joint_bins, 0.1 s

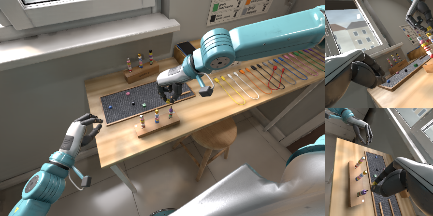R joints 118 69 -121 129 67 -40 28, 448 -218 126, 0 -1 -100, 75 66 0, 1, tips 15 36 125, 16 58 126, 7 45 65. L joints 22 28 -43 101 -34 1 73, 519 21 55, 50 -64 -59, -54 30 -79, 2, tips 15 -38 124, 21 -55 125, 4 -56 125. Torso joints 230. Base. Camera 165 -36 525, 52 -29 -80, -49 -87 0

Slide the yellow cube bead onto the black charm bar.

127 130 128 130 125 128 131 0 128 128 128 128 128 128 128 128 128 128 128 128 128 128 128 128 6 128 128 128 128 128 128 128 128 128 128 128 128 128
